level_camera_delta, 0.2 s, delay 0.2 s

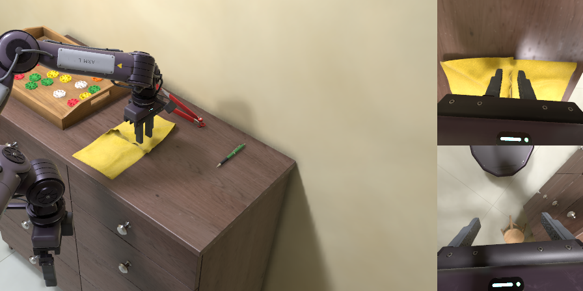R -246 923 690, 0 100 0, -13 0 99, 110. L -117 1022 1196, 0 100 0, -61 0 -80, 27. Camera 1079, 6 65 75, 100 -9 0

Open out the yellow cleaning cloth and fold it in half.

R501500500500500500500 L497529501496490503500
